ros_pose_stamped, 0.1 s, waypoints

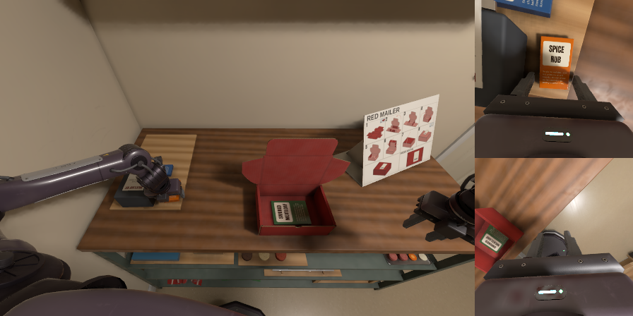R 447 -372 1052, 11 0 -99, -42 -91 -5, 41. L 440 380 887, 24 10 -97, 40 -92 0, 78. Base. Head 16 47. Camera 132 22 1533, 65 19 -73, 27 -96 0
right_pose: {position: {x: 0.4466, y: -0.3719, z: 1.0520}, orientation: {x: -0.975, y: 0.216, z: -0.051, w: 0.012}}
right_gripper: {position: 0.0407}
left_pose: {position: {x: 0.4401, y: 0.3799, z: 0.8868}, orientation: {x: -0.971, y: -0.200, z: -0.128, w: 0.026}}
left_gripper: {position: 0.0782}
base: {forward: 0.0000, left: 0.0000, turn_left: 0.000}
head: {pan: 0.278, tilt: 0.820}

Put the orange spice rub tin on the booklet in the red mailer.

right_pose: {position: {x: 0.4468, y: -0.3717, z: 1.0520}, orientation: {x: -0.976, y: 0.211, z: -0.053, w: 0.013}}
left_pose: {position: {x: 0.4403, y: 0.3791, z: 0.8867}, orientation: {x: -0.972, y: -0.196, z: -0.128, w: 0.026}}
left_gripper: {position: 0.0472}
base: {forward: 0.0000, left: -0.0004, turn_left: 0.001}
head: {pan: 0.276, tilt: 0.821}
